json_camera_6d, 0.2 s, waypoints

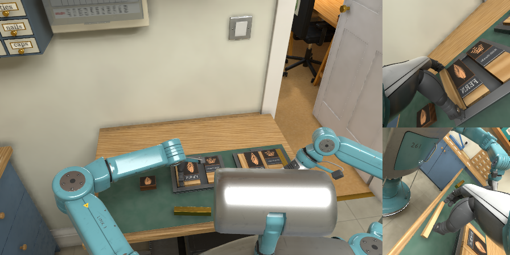R 287 216 949, 3 77 63, -97 16 -15, 64, tips 15 7 124, 21 86 125, 4 86 126. L -42 152 1078, 6 76 65, 13 64 -76, 96, tips 15 19 119, 21 -111 121, 5 -111 123. Camera 1729, -3 -77 -63
{"right": {"position": [0.287, 0.216, 0.949], "rotation": [0.221, 0.610, -0.761, -0.975, 0.164, -0.152], "gripper": 0.064, "thumb": [0.015, 0.007, 0.124], "index": [0.021, 0.086, 0.125], "middle": [0.004, 0.086, 0.126]}, "left": {"position": [-0.042, 0.152, 1.078], "rotation": [0.989, -0.133, 0.061, 0.132, 0.638, -0.759], "gripper": 0.096, "thumb": [0.015, 0.019, 0.119], "index": [0.021, -0.111, 0.121], "middle": [0.005, -0.111, 0.123]}}

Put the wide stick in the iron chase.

{"right": {"position": [0.287, 0.216, 0.949], "rotation": [0.221, 0.610, -0.761, -0.975, 0.164, -0.152], "gripper": 0.064, "thumb": [0.015, 0.007, 0.124], "index": [0.021, 0.086, 0.125], "middle": [0.004, 0.086, 0.126]}, "left": {"position": [-0.041, 0.152, 1.079], "rotation": [0.988, -0.137, 0.066, 0.139, 0.637, -0.758], "gripper": 0.096, "thumb": [0.014, 0.006, 0.122], "index": [0.020, -0.096, 0.126], "middle": [0.006, -0.103, 0.124]}}
